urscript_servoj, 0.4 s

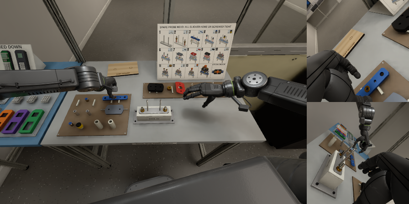R joints 109 95 -128 120 143 -39 -78, 389 -261 115, 16 39 -91, 36 83 42, 81, tips 13 -10 103, 18 89 104, 3 90 105, -11 90 102, -24 88 86. L joints 102 36 -117 109 54 -50 73, 541 78 90, 0 -1 -100, -95 31 0, 22, tips 13 -15 104, 13 -63 105, 6 -37 62, -9 -34 55, -18 -32 50. Torso joints 739. Base. Head -13 53. Camera 125 -18 534, 58 -13 -80, -23 -97 0
servoj([1.9098, 1.6556, -2.2286, 2.1015, 2.4888, -0.6735, -1.3700]) # right
rq_move(0) # right
set_thumb([0.013, -0.010, 0.103]) # right
set_index([0.018, 0.089, 0.104]) # right
set_middle([0.003, 0.090, 0.105]) # right
set_ring([-0.011, 0.090, 0.102]) # right
set_little([-0.024, 0.088, 0.086]) # right
servoj([1.7723, 0.6244, -2.0336, 1.9010, 0.9511, -0.8759, 1.2693]) # left
rq_move(184) # left
set_thumb([0.013, -0.015, 0.104]) # left
set_index([0.013, -0.063, 0.105]) # left
set_middle([0.006, -0.037, 0.062]) # left
set_ring([-0.009, -0.034, 0.055]) # left
set_little([-0.018, -0.032, 0.050]) # left
set_torso([0.739])
set_base([0.000, 0.000, 0.0000])
set_head([-0.2284, 0.9312])

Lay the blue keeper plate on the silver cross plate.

servoj([1.9094, 1.6559, -2.2293, 2.1018, 2.4899, -0.6736, -1.3714]) # right
servoj([1.6600, 0.5391, -2.0395, 1.7366, 0.8702, -0.8904, 1.3901]) # left
set_little([-0.017, -0.032, 0.050]) # left
set_base([0.000, 0.000, 0.0003])
set_head([-0.2273, 0.9299])
